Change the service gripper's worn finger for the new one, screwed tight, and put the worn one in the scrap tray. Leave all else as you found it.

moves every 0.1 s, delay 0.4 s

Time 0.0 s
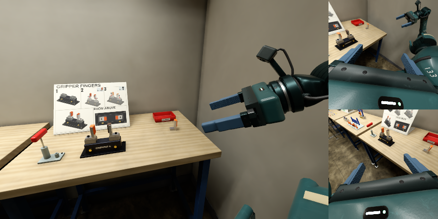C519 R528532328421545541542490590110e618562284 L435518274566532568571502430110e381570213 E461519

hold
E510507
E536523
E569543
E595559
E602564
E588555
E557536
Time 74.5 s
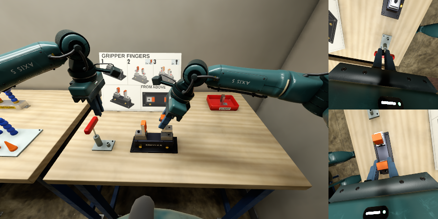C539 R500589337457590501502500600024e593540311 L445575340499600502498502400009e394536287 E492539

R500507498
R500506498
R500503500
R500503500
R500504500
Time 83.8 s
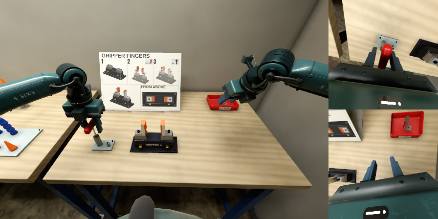C539 R562578358488585551597500523038e625537281 L435596338499600495600501500037e389544282 E492539

hold
L500500500500500500463
hold
hold
hold
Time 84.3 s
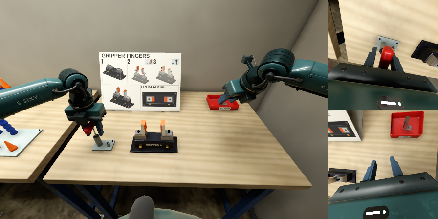C539 R562578358488585551597500523038e625537281 L435599337499600495600501500037e388545282 E492539

hold
hold
L500498500
L500491501
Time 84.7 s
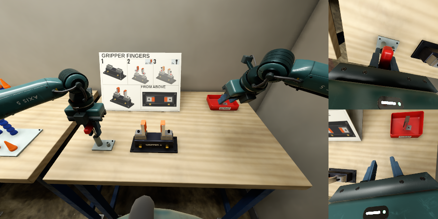C539 R562578358488585551597500523038e625537281 L435599337499600495600501500018e388545282 E492539

L500481501
L501471502
L501462502
L501454502
L502449502
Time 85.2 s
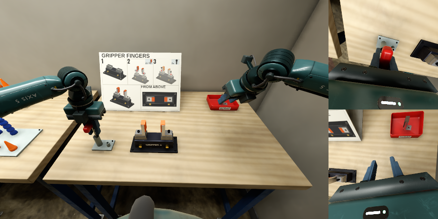C539 R562578358488585551597500523038e625537281 L435596338499600495600501500017e388545282 E492539

L512453501501499500500e510470506
L525460500e515469509
L540474500502499500500e521478514
L549487500502498500500
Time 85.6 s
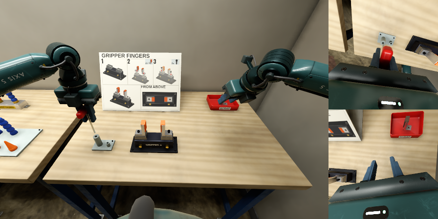C539 R562578358488585552597500523038e625537281 L436576338499600496600501500017e390536283 E492539

L552494500502498500500
L553493500503498499500
L554494500
L554496500502499499500
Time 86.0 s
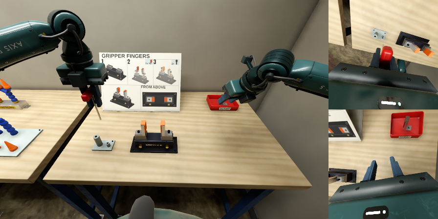C539 R562579358488585552597500523038e625537281 L449564338499600498600501502017e396527287 E492539

L553499500501498499500
L552501499
L550502499500499500500
L546502499501498500500
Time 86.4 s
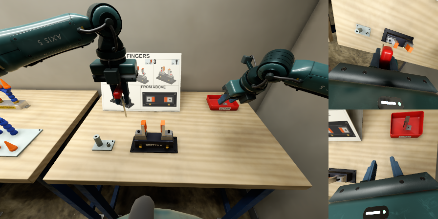C539 R562579358488585551597500523038e625537281 L472562338499600501600501504017e410524295 E492539

L541506500
L532512500
L520520500500499500500
L508523500
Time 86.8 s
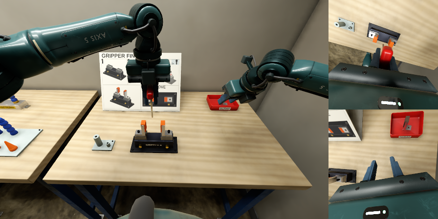C539 R562579358488585551597500523038e625537281 L494562337499600501600501507017e427522301 E492539

L502522500
L500518500
L500511500
hold
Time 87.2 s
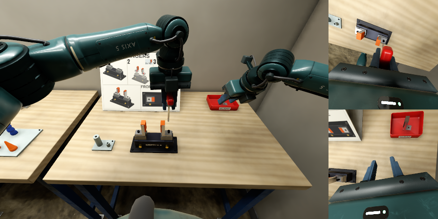C539 R562579358488585551597500523038e625537281 L506569337499600501600501509017e439524303 E492539

hold
hold
L500501499499479500500
L500503499498459500500
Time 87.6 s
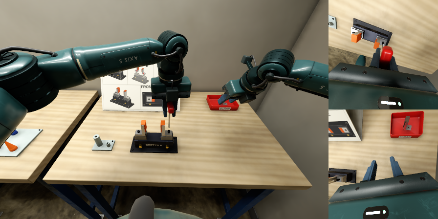C539 R562579358488585551597500523038e625537281 L506575337499600502600500509017e439528304 E492539

L500504499499451500500
L499504499500450500500
L499504499500450500500
L499504499500454500500
L500503500500472500500
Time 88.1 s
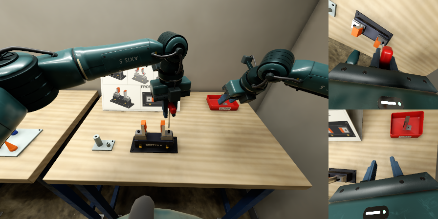C539 R562579358488585551597500523038e625537281 L506576337500600500593500537017e439528304 E492539

L500503500500490500500
L500505500
L500506500500504500500
L500504500500524500500
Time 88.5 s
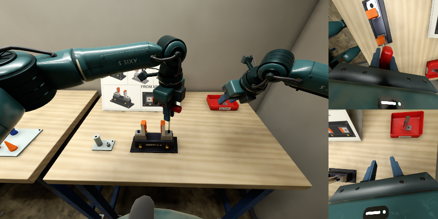C539 R562579358488585551597500523038e625537281 L506578337500600500545500590017e438527304 E492539

L500502501500545500500
L501501501500556500500
L501501500500557500500
L501501500500557500500
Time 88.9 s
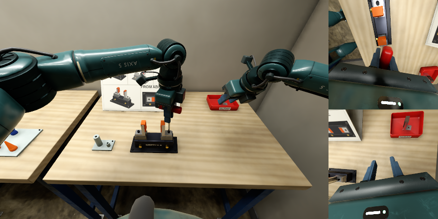C539 R562579358488585551597500523038e625537281 L506579337500600500538500592017e438528304 E492539

L501501500499557500500
L501501500499557500500
L501501500499558500500
L500501499500557500500
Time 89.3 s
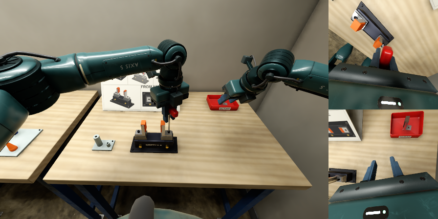C539 R562579358488585552597500523038e625537281 L506580337500600500591500541017e439530304 E492539

L500501499500557499500
L500501499499557500500
L500501499499558500500
L500501499499558500500
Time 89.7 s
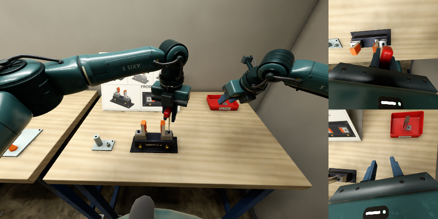C539 R562579358488585551597500523038e625537281 L506580337498600500591501458017e440531304 E492539

L500501499499557500500
L500501499499557500500
L500501499499558500500
L499501499499558500500
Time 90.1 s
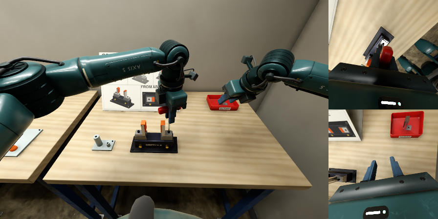C539 R562579358488585551597500523038e625537281 L507580337499600501527502404017e439532305 E492539

L499501499500557500500
L499501500500557500500
L499501500499558500500
L499501500499557500500
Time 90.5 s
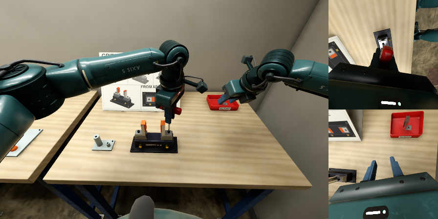C539 R562579358488585552597500523038e625537281 L507580337499600501445501416017e439533305 E492539

L499501500500557500500
L499501500500557500500
L500501500500553500500
L500501500499533500500
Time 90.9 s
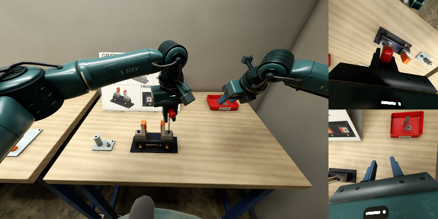C539 R562579358488585552597500523038e625537281 L506580337500600502401500487017e438534305 E492539

L500501500499513500500
hold
hold
L500497500500486500500
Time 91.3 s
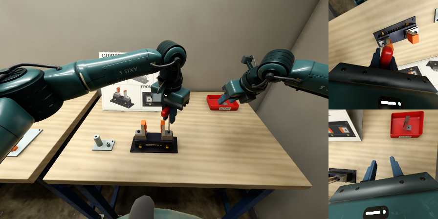C539 R562579358488585552597500523038e625537281 L506580337500600502423499564017e438535305 E492539

L501493500500471500500
L501493500500457501500
L501497500500448501500
L501499500501443500500
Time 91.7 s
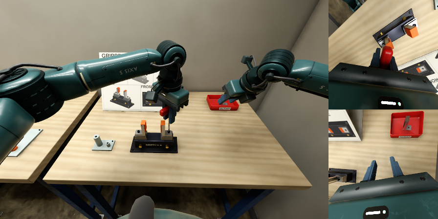C539 R562579358488585552597500523038e625537281 L506580337500600501431499573017e438535305 E492539

L501500500501442500500
L500500500500442500500
L501500500500442500500
L501500501501442500500
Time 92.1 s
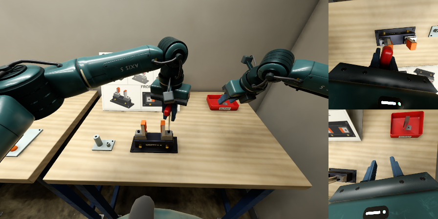C539 R562579358488585552597500523038e625537281 L506578337499600501403499522017e439533305 E492539

L500499501501442500500
L500499501501442500500
L500500501500443500500
L500500500500443500500
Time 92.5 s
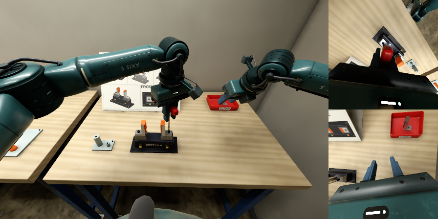C539 R562579358488585551597500523038e625537281 L506578336499600501420500440017e439532305 E492539

L499500500501442500500
L499500501501443500500
L500500501500442500500
L500500501500442500500
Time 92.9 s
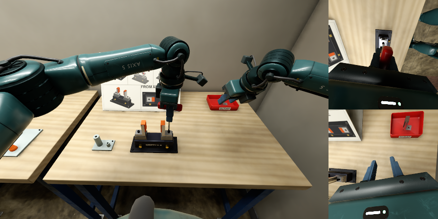C539 R562579358488585552597500523038e625537281 L507578337498600501492501400017e440531304 E492539

L500500500500442500500
L499499500500443500500
L499499500500443500500
L499500500500442501500
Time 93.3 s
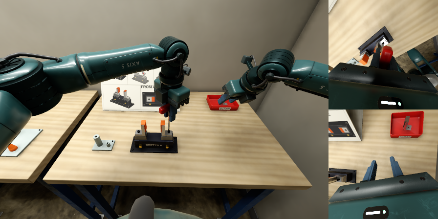C539 R562579358488585551597500523038e625537281 L506578337499600500571501430017e440530304 E492539

L499500499500442501500
L499500499501442500500
L499500500501442500500
L500500500500442500500
